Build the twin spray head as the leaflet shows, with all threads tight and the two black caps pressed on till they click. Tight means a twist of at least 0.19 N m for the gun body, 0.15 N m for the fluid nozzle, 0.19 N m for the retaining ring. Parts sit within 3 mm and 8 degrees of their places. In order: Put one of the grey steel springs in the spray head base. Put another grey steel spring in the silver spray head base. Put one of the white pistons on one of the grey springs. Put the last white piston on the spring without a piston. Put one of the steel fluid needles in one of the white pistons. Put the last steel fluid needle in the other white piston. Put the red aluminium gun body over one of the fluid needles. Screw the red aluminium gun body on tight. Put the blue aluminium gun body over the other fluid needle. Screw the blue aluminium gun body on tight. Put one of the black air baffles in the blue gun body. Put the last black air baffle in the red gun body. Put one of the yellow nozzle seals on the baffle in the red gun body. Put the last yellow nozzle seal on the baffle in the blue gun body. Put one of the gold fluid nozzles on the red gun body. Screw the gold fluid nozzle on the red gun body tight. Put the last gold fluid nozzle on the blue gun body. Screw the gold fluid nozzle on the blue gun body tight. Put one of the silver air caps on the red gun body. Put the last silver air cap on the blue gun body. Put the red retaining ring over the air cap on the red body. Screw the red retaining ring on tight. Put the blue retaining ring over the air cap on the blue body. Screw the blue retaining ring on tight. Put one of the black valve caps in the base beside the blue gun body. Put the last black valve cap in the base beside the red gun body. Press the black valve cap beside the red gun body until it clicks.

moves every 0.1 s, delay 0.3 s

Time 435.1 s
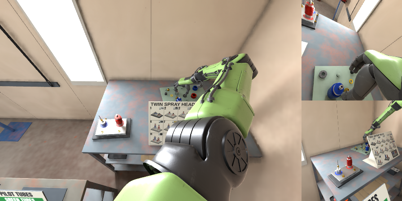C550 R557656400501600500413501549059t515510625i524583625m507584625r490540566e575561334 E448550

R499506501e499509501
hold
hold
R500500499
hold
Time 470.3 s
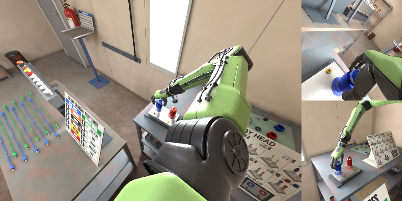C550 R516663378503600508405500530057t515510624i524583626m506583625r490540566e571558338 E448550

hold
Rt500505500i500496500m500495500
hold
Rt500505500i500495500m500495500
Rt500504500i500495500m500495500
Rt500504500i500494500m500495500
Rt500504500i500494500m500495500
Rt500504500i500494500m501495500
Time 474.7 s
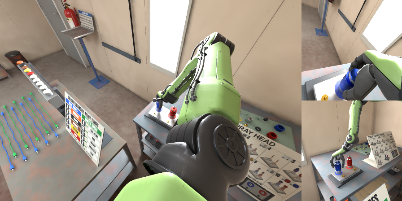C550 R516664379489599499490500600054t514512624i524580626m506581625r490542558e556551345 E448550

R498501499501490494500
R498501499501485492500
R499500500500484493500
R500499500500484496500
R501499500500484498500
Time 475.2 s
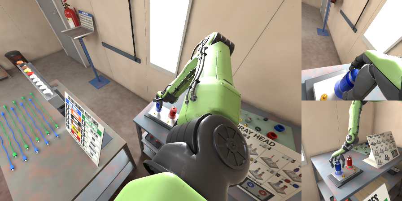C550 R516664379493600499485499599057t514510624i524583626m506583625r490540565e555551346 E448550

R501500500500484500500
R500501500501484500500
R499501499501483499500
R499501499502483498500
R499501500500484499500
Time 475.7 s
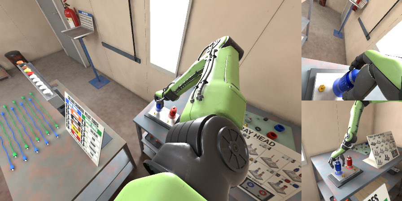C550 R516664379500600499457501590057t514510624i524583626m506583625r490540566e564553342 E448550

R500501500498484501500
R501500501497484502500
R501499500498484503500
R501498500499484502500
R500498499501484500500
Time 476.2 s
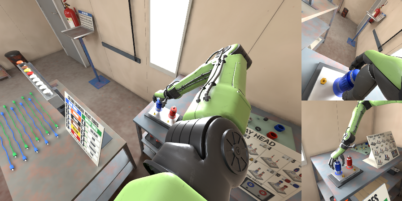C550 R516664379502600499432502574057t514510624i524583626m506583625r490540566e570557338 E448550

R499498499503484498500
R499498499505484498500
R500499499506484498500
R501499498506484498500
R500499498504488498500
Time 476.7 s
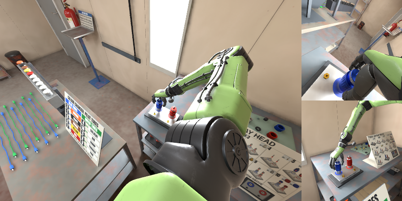C550 R516664379501600500414501551057t514510624i524583626m506583625r490540566e571558338 E448550

R500499499502494499500
hold
hold
Rt501504500i500496500m500496500
Rt501505500i500495500m500495500
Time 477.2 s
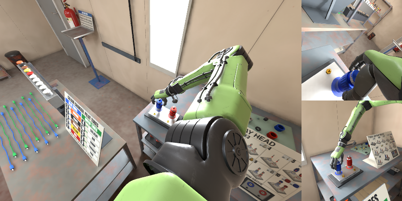C550 R516663378503600508405500530057t514510624i524583626m506583625r490540566e570558338 E448550

Rt500505500i500495500m500495500
Rt500504500i500495500m500495500
Rt500504500i500494500m500495500
Rt500504500i500494500m500495500
Rt500504500i500494500m500495500
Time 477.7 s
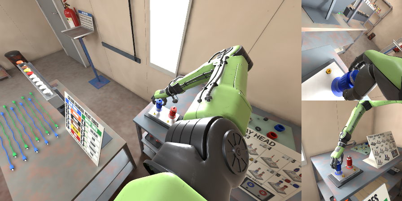C550 R516663378503600508405500530047t515515624i524578626m506578625r490540566e571558338 E448550

Rt500501500i500497500m500495500
Rt500505499i499497499m500498499
Rt501511498i499494498m500496498r500500497
Rt501517497i499492498m500493497
Rr500500497
R500499500500501500500t501516497i499491498m500492498r500500497
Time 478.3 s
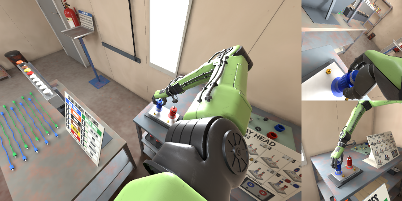C550 R516663378503600508405500530038t515518624i524571626m506572625r490540565e571558338 E448550

R500499500498506501500
R500500501496512502500r500500497
R500501502495516502500
R500501501494517502500r500501497
R500502501495517502500
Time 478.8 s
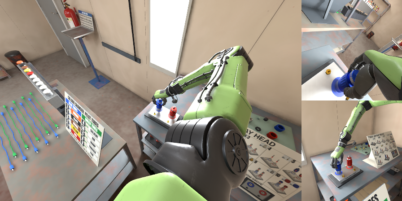C550 R516664378502600506406500535037t515520624i524571625m506572625r490540560e571558337 E448550

R500502501496516501500
R500503500498516500500t503516497r500501499
R500503500501516499500
R500503499503516498500
R500502499503516498500r500501499
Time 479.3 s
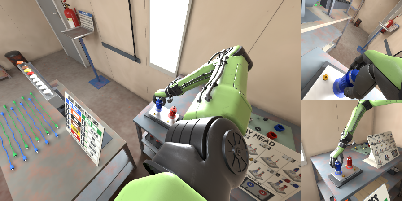C550 R516664379500600497421502561036t514520624i524571625m506572625r490541557e571558338 E448550

R501501499501516499500
R501500499499516501500
R501500499499517501500
R501500499499517501500
R501500499499516501500
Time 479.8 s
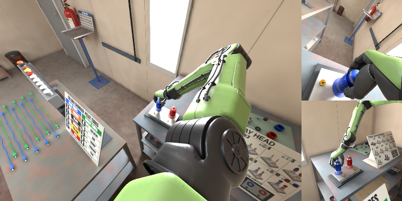C550 R516664379502600500441501581036t514519624i524570625m506572625r490543556e569557339 E448550

R500501499500516501500
R500501499500516502500
R500501499501516504500
R501500499500516507500
R501500499499515508500
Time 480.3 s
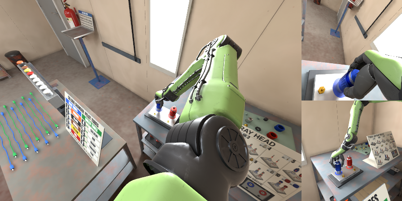C550 R516664379499600499468501595036t515520624i524571625m506572625r490543556e561552343 E448550

R501500500499510506500
Rt503512498i499494499m500494499
Rt501504500i499498500m500498500
Rt500499500i500501500m500501500
Rt500498500i500502500m500502500
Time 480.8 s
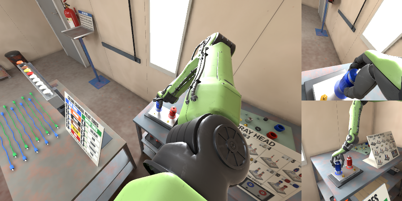C550 R516664379489599500491499600036t515520624i524571625m506572625r490543556e556551345 E448550

Rt500497500i500503500m500503500
Rt500496500i500504500m500504500
Rt500493500i500509500m500508500r500498504
Rr500499505
Ri499505500r500499506
Rr500499506
R500500499500499499500t501500500
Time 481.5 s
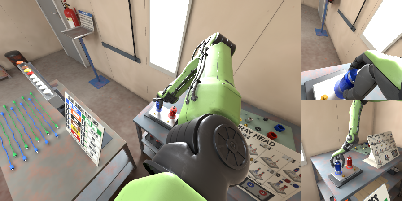C550 R516664379489599500490499600052t514513624i524579626m506580625r490542558e556551345 E448550

R499500499501493496500r500499503
R498500499501487493500
R498500500501485493500r500500501
R499500501500484494500
R500500501499484497500
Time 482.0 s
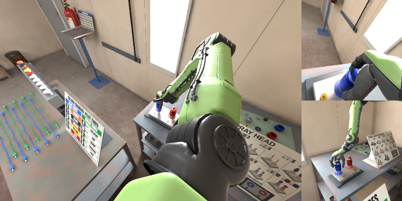C550 R516664379493600500484499599056t515511624i524582626m506582625r490540565e556551345 E448550

R500500500500484499500
R500500499501484500500
R500500499501484499500
R500501499501484498500
R499501500501483498500
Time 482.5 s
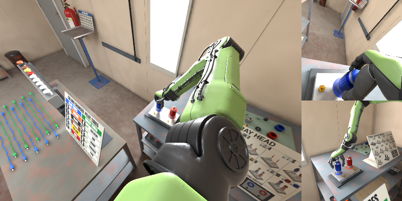C550 R516664379500600499457501590056t515511624i523582626m506582625r490540566e563553342 E448550

R499502500499483500500
R500501500498484502500
R501500500497485503500
R501498500498484502500
R500498500500484501500
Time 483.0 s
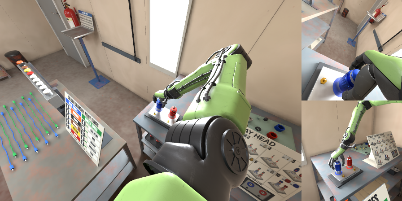C550 R516665379502600499432502573056t515511624i523582626m506582625r490540566e570557338 E448550

R499498499502484499500
R500498499504484498500
R500498499505484498500
R500498499506484498500
R499498499506485498500
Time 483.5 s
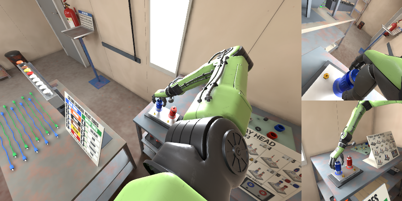C550 R516664379501600500414501551056t515511624i523582626m506582625r490540566e571558337 E448550

R499499499504491499500
hold
hold
hold
Rt500505500i500495500m500495500
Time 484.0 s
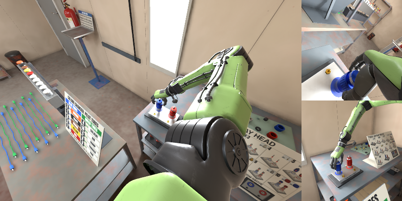C550 R516663379503600509405500530056t515511624i523582626m506582625r490540566e571558338 E448550

hold
Rt500505500i500495500m500495500
Rt500504500i500495500m500495500
Rt500504500i500495500m500495500
Rt500504500i500495500m500495500
Rt500499500i500494500m500495500
Ri500497500m500495500
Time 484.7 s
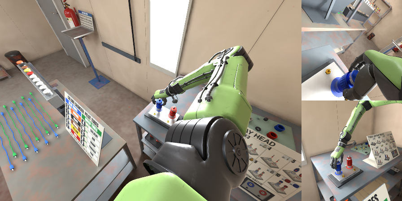C550 R516663379503600509405500531045t515516624i523576626m506576625r490540566e571558337 E448550

Rt500506499i500497499m500498499
Rt501513498i499495498m500496498r500500497
R501500500498503500500t501518497i499493498m500493497
R500500500496509501500t501516497r500500497
R500500501495514502500i499491498m500491497r500500497
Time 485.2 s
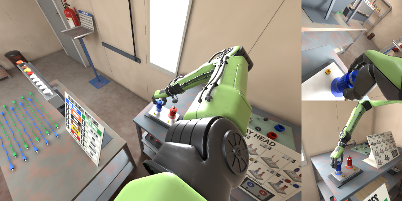C550 R516663379503600509405500531039t515517624i524571626m506571626r490540566e571558337 E448550

R500501501495516502500
R501501501495516502500m500492498r500500497
R501502500495516502500
R500503500497517501500t502516497r500501497
R500503499500517499500
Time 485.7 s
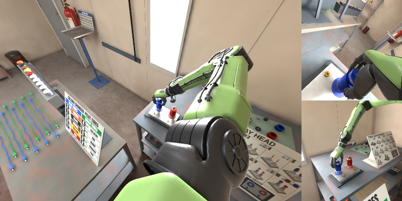C550 R516664379501600502411501546037t515519624i524571625m506571625r490540561e571558338 E448550

R500503499502516498500
R501502499503516497500t503517497i499493499r500501498
R501502499502516498500
R501501499500516500500
R501501499499516502500
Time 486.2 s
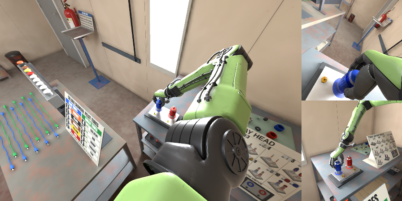C550 R516664380501600499428501570037t514518624i524570625m506570624r490541558e570558339 E448550

R502500499499516502500
R501500499499516501500
R501501499499517500500t504516497r500501500
R500501499500517501500
R500501498500516503500
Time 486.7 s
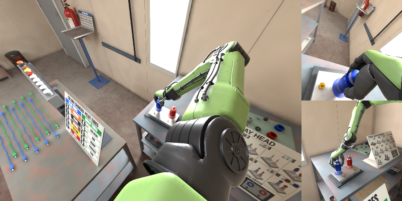C550 R516664379500600500451500587037t514519624i524570625m506571625r490542556e567555340 E448550

R501501499500516505500
R502501499499516508500
R501500499499513507500
R500501499499507504500
R500501499t501508499i499496499m500496499
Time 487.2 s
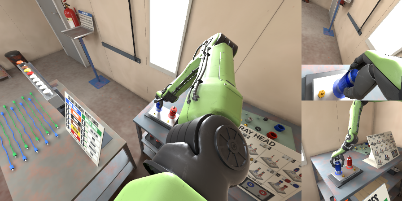C550 R516664379496600500476499597037t515519624i524571625m506571625r490543556e557551345 E448550

Rt499500500i500499500m500499500
Rt500498500i500501500m500501500
Rt500497500i500503500m500503500
Rt500497500i500504500m500504500
Rt500493500i500510500m500509500r500499502
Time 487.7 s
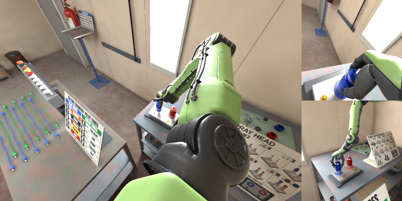C550 R517664379489599500491499600038t515519624i524572625m506572625r490543556e557551345 E448550

Rt500495500m500508500r500498506
Rr500497507
Rr500498506
Rr500500504
R499500500500496498500r500500503
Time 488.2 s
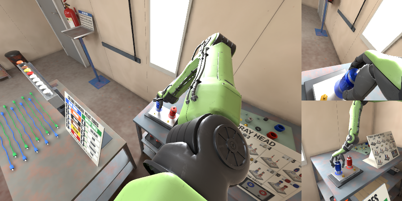C550 R517664379489599500491499600051t515513624i524579626m506579625r490542557e557551345 E448550

R498500500501490494500
R498499500501486492500
R498499499500484493500
R499499499499484496500
R500499500499484498500
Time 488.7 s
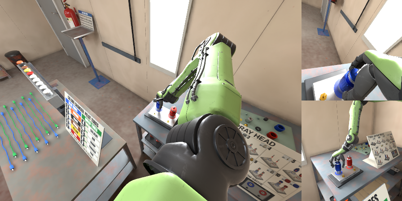C550 R517664379491600499487499599056t515511624i524583626m506583625r490540566e556551345 E448550

R501499500500484499500
R500500500501483499500
R499501499501484499500
R499501500501484498500
R500501500500484499500
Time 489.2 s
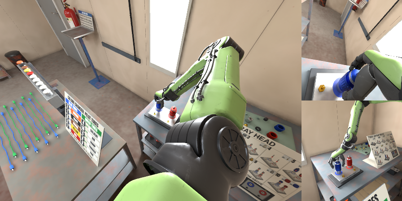C550 R516664379500600499457501590057t515511624i524583626m506583625r490540566e564554342 E448550

R500502500499484501500
R501501500497484502500
R501499500497484503500
R500497500499484502500
R499497499502484500500
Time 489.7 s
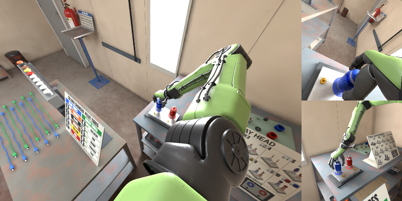C550 R516665379502600500433502574057t515511624i524583626m506583625r490540566e570557338 E448550

R499498499503484499500
R499498498504484498500
R500499499505484498500
R500499499506484498500
R500499499505488498500
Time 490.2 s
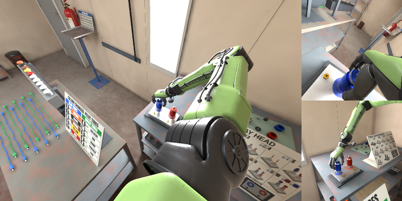C550 R516664379501600499416501554057t515511624i524583626m506583625r490540566e571558337 E448550

R500499499502494499500
hold
R500500500500500500500
hold
Rt500506500i500495500m500495500
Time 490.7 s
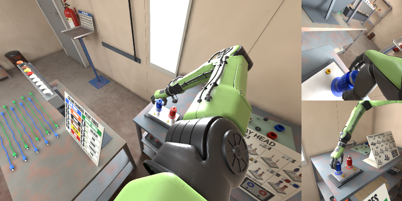C550 R516663378503600508405500530057t515511624i524583626m506583625r490540566e570558338 E448550

hold
Ri500495500m500495500
Rt500504500i500495500m500495500
Rt500504500i500495500m500495500
Ri500494500m500495500
Rt500499500i500494500m500495500
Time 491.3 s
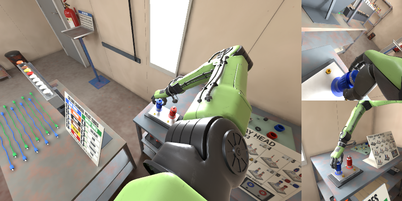C550 R516663379503600508405500530046t515516624i524577626m506577625r490540566e571558338 E448550

Rt500499500i500499500m500499500
Rt500506499i499497499m500498499r500500499
Rt501514498i499495498m500496498r500500497
Rt501518497i499493498m500494498
Rt501516497m500493498r500500497
Ri499492499m500492498r500500497
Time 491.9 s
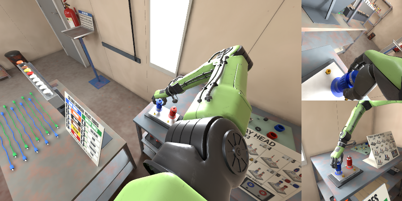C550 R516663379503600508405500530040t515517624i524572626m506572625r490540566e571558338 E448550

Rr500500497
R499500500499503501500r500500497
R500501500497510501500
R500501501495515502500r500501497
R500501501494516502500
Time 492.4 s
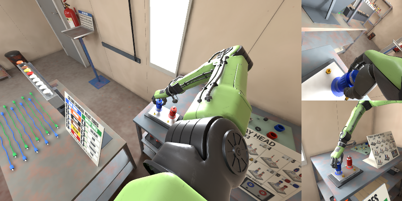C550 R516663378503600508405500530037t515520624i524572625m507572625r490540561e571558338 E448550

R500502501494516502500
R501503501495516502500t503516497r500501499
R500503501497516501500
R500504500500517499500
R500504499502517498500m499494499r499501499
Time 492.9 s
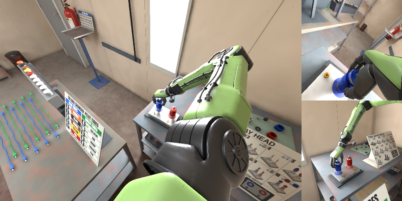C550 R516664379501600500414501551037t514519624i524571625m507572625r490541557e570558338 E448550

R500503499503517497500
R500502499502516498500
R501501500500516500500
R501501500499516502500
R502500500498517502500
